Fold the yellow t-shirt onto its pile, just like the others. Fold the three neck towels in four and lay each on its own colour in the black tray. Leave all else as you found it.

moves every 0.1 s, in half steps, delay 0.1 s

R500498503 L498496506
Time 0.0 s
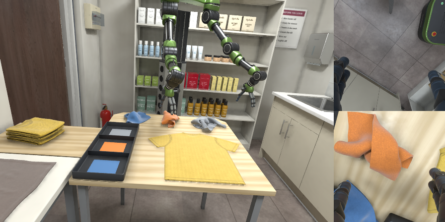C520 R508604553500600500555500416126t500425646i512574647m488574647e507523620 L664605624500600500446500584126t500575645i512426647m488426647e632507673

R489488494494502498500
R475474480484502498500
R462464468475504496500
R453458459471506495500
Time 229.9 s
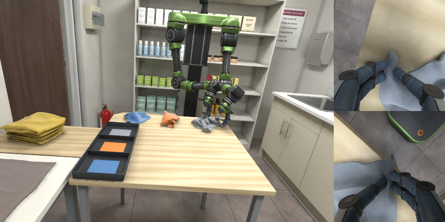C520 R583627591500600500566500575002t500488647i512507648m488508648e532582663 L604627559500600500404500471009t500515646i512489647m488489648e626579651

Rt500511495i500492496m500491496 Li500506500m500508499
Rt500520491i500486493m500486493 Li500507499m500509498
R499500502t500527485i500480489m500479489 L498502503i500508499
R499498502t500529484i500478488m500478488 Lt500496499i500506498
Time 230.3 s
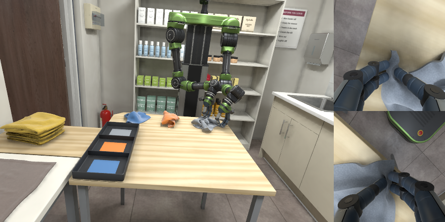C520 R583627591500600500566500575001t500488647i512506648m488507648e532582663 L604627559500600500404500470006t500516646i512492648m488494648e626579651

R497496500 L498500503t500488495i500511494m500510495
Rt500529484 Lt500479490i500517490m500517491
Lt500475487i500520489m500520489
hold
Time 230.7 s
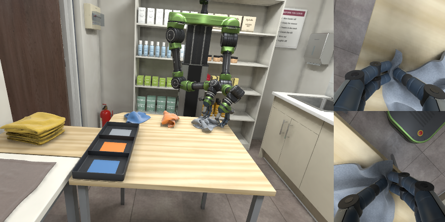C520 R583627591500600500566500575000t500489646i512506647m488507648e532583663 L604627559500600500404500471000t500514644i512496646m488497646e626580651

hold
R497492500 L500492503
R496484499 L502486501498498499500
R494476498 L503480500498496499500
R494472498500498500500 L503476500
R492472497 L503476500500496500500
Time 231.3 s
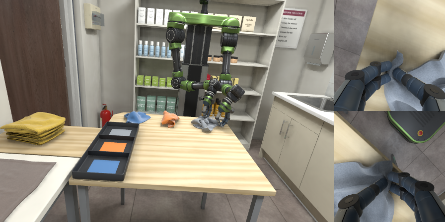C520 R582625591500600500566500575000t500489646i512506647m488507648e532583663 L604626559500600500405500470000t500514644i512496646m488497646e626580651

R490470497500496500500 L501472498500494500500
R480456490499490502500 L500456500499488502500
R468440483496482502500 L498438499497480500500
R461428475494478501500 L497424500494476501500
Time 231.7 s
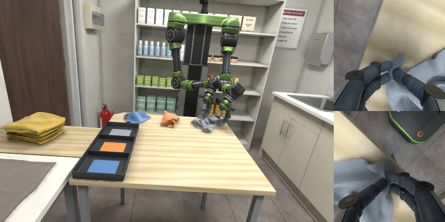C520 R581621590500600500565500576000t500489646i512506647m488507648e532582663 L605622559500600500406500467000t500514644i512496646m488497646e626579651

R456424471494474501500 L494420501494472501500
R457422467494474501500 L493418502493472500500
R458422465493472502500 L492418501494470501500
R462420464492472501500 L493418502494470501500
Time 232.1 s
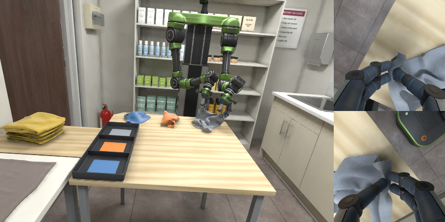C520 R575609586500600497554502584000t500489646i512506647m488507648e530583663 L604610559500600497411499454000t500514644i512496646m488497646e625580651

R462420464492472501500 L493418502493472502500
R464422465493474502500 L490422507493472502500
R461424465493476502500m500478488 L490426510493472502500
R462426468493478502500 L487430510493472502500
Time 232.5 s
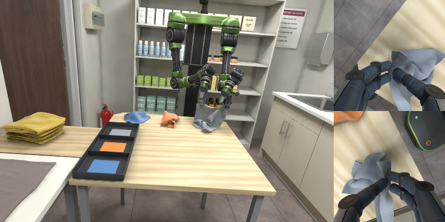C520 R569597579500600493541506591000t500489646i512506647m488506648e530582660 L603598559500600493419496441000t500514644i512496646m488497646e625580651

R462428468493478502500 L487430510493474502500
R463428469492480504500 L483430509493474502500
R465428470492478504500 L483430509493474502500
R468428470492478504500 L481430508493472502500
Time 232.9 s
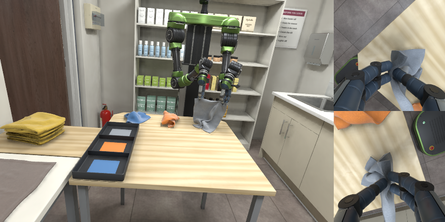C520 R563586574500600490530510595000t500489646i512506647m488506648e531581656 L601587560500599490429493430000t500514644i512496646m488497646e623579650

R469428468493478502500 L478430509495472504500
R472432468493480502500 L478432509495474504500
R471432465493480502500 L477432510495474504500
R474432465493480502500 L477430510493474502500
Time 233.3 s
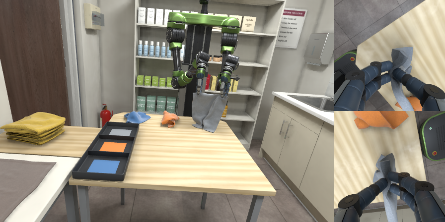C520 R558575569500599486519514597000t500489646i512506647m488506647e532580650 L598576561500599487440489421000t500514644i512497646m488497646e621578647

R476434466493480502500 L477432510493474502500
R481450475496484502500 L484448508495480504500
R490470487 L490470507
L496486505
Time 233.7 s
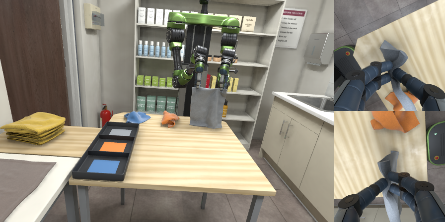C520 R555565563500599483508517598000t500489646i512506647m488506647e533577643 L595566562501599483451486414000t500514644i512497646m488498646e618576644

hold
hold
hold
hold
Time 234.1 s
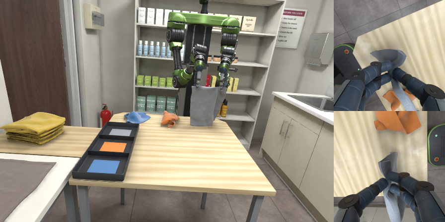C520 R554564562500599483506517598000t500489646i512506647m488506647e533576642 L594564562500599483453485413000t500514644i512497646m488498646e617576643

hold
hold
hold
hold
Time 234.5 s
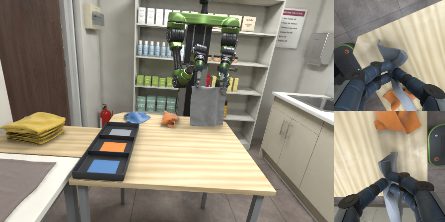C520 R554564562500599483507517598000t500489646i512506647m488506647e533576642 L594564562500599483453485413000t500514644i512497646m488498646e617576643

hold
hold
hold
hold
